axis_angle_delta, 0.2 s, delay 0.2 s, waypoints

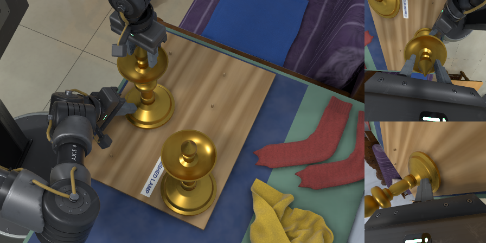R 403 68 828, 47 55 -69, -44 -53 -72, 0. L 436 105 1028, 0 0 -100, -95 31 0, 48. Camera 710 -479 1983, -13 42 -90, 96 28 -1

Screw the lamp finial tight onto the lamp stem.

right position: 0.0 0.0 -0.6; rotation: -0.78 0.58 0.22 0.8
left position: 0.1 0.0 0.0; rotation: -0.01 0.00 1.00 30.3
